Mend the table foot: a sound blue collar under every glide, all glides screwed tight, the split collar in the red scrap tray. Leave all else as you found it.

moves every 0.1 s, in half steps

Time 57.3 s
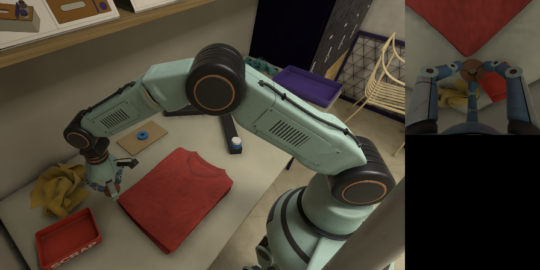C544 R431661354500600500456500410042t500471646i525516646m475514645e508556345

R416514431
R419518432500502500500
R424522436
R428524441499500503500
R446522450
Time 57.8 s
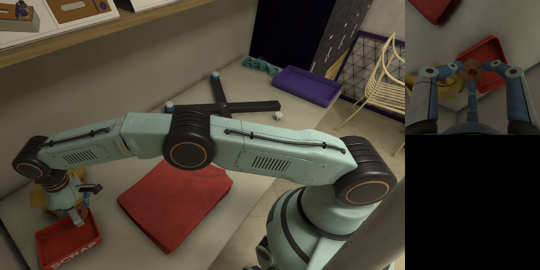C544 R411667336501600500455500411042t500471646i525516646m475514645e496584335

R472518456
R490512471
R495504486
hold
Rt499512496i487492495m515492493
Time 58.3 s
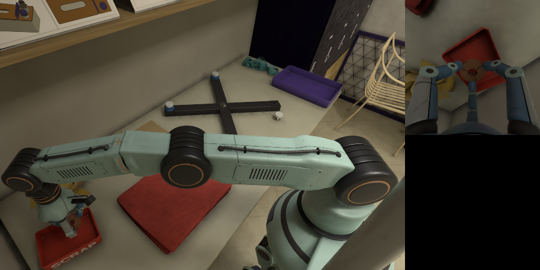C544 R408669331500600500455500410042t500471646i525516646m475514645e495594331

hold
hold
R487526502500502507500
R475552503500504514500
R481558501499502513500
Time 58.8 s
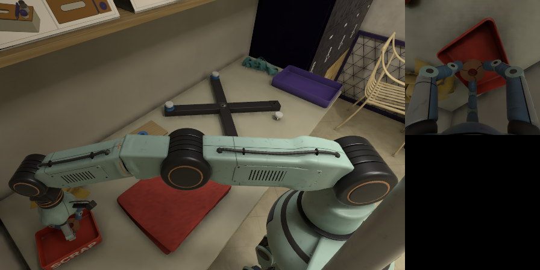C544 R405676331494600500454497411042t500471646i525516646m476514645e494596331

R493548500501502509500
R498540501
R499534498499500503500
R500522500
hold
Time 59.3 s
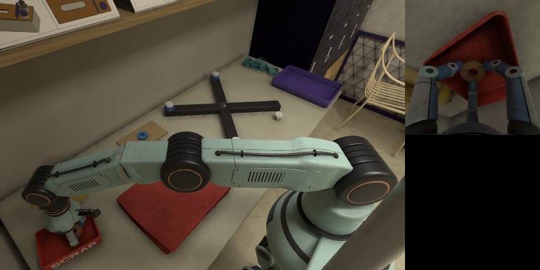C544 R405685331491600500454496411042t500471646i525516646m476514645e494599331

R500500500
hold
Rt499509497i490495497m512493495
Rt500503499i497498499m504497499
Rt500499500i501500500m499500500
Rt500497500i502501500m497501500
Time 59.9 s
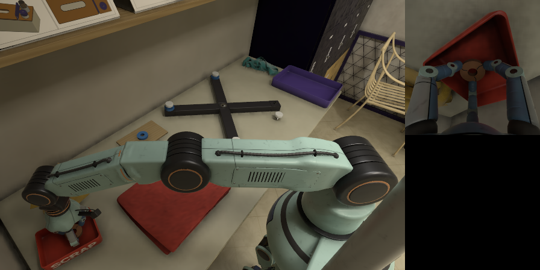C544 R405684331491600500454496411044t500470646i526516646m475515646e494599331

Rt500497500i503502500m497502500
Rm498501500
Rt500498500
Rt500498500i501500500m498501500
R500496500i501500500m498501501
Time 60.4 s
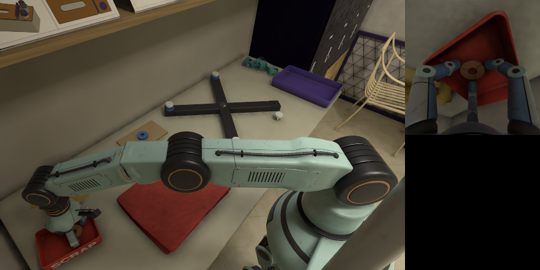C544 R405684331491600500454496411051t500466646i529518646m472516646e494599331

R501478502i501500500m498501501
R503460501
R504448499i501500500
R504446499
R504444499
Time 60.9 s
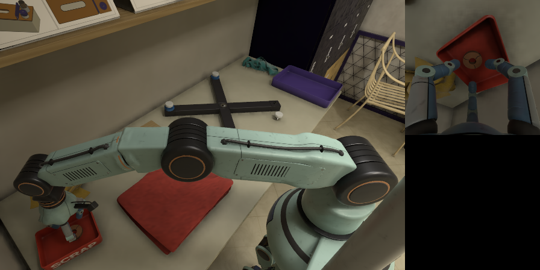C544 R405674331490600500454495411054t500465646i530518646m470517646e495589331

R504450499
R503468501
R500488500
hold
hold
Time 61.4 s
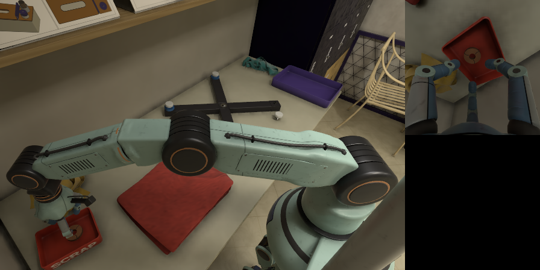C544 R406667331491600500454496411054t500465646i530518646m470517646e496584331

R510486525499506498500
R519472552501514497500
R526468577501516497500
R531476588499516498500
R533486594499516498500
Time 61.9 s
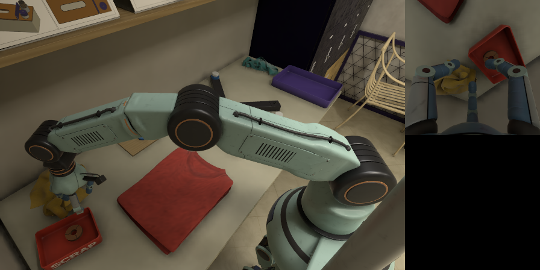C544 R412661349492600500443496418054t500465646i530518646m470517646e499574339

R536492594499516496500t500495500i504503500m495503500
R535496597499516496500
R534498595499516498500t500494500i505503500m495503500
R533502594499516498500t500492500i508504500m493504500
R534500595501516497500t500494500i506503500m495503500
